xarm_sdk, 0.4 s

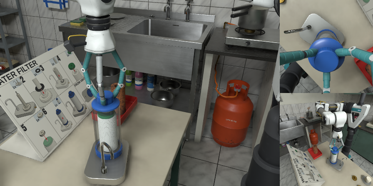R 512 98 238, 0 0 -100, 31 -95 0, 40, tips 0 -25 198, 21 14 199, -25 15 199. Camera 229 685 618, 25 -83 -49, -96 -29 0
arm.set_servo_cartesian([512.5, 97.9, 238.5, 180.0, 0.1, 18.3])
arm.set_gripper_position(196)
arm.move_thumb(0.0, -25.0, 198.2)
arm.move_index(21.3, 13.7, 198.8)
arm.move_middle(-25.1, 15.3, 199.2)

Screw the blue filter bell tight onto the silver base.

arm.set_servo_cartesian([512.9, 97.4, 239.4, 180.1, -0.3, -21.1])
arm.set_gripper_position(123)
arm.move_thumb(0.0, 7.7, 186.0)
arm.move_index(-19.6, -10.8, 179.1)
arm.move_middle(18.0, -11.9, 179.2)
